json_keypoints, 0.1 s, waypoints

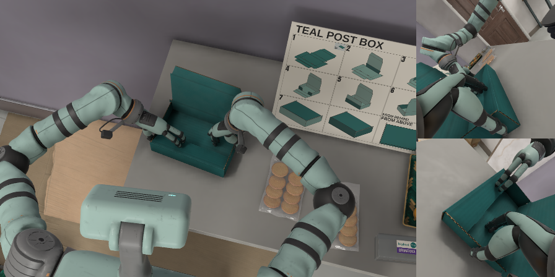R 563 -85 27, -5 -32 -95, 15 93 -33, 51, tips 15 18 106, 16 83 106, 4 81 105. L 528 80 41, -2 -28 -96, 2 96 -28, 71, tips 12 3 105, 18 -79 106, 4 -84 106. Base. Camera -71 -190 1413, 42 11 -90, 24 -97 0
{"right": {"points": [568.3, -46.8, 140.7, 557.2, -118.6, 38.8, 567.9, -52.3, 15.7], "thumb": [15.4, 18.2, 105.8], "index": [15.7, 82.9, 106.1], "middle": [3.6, 80.8, 105.1]}, "left": {"points": [531.0, 113.9, 156.5, 529.4, 124.1, 28.5, 527.3, 36.4, 54.2], "thumb": [11.9, 2.8, 105.2], "index": [17.6, -78.9, 106.1], "middle": [3.6, -83.7, 105.6]}, "base": [0.0, 0.0, 0.000]}

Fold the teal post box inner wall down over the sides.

{"right": {"points": [568.7, -46.6, 135.3, 557.4, -119.0, 34.0, 567.6, -54.1, 10.5], "thumb": [15.6, 20.5, 105.7], "index": [17.9, 85.1, 105.8], "middle": [3.6, 80.4, 105.2]}, "left": {"points": [529.1, 108.5, 153.3, 528.0, 116.2, 27.6, 526.1, 42.1, 46.3], "thumb": [12.4, -2.2, 105.6], "index": [18.0, -77.9, 106.4], "middle": [3.5, -83.4, 105.7]}}
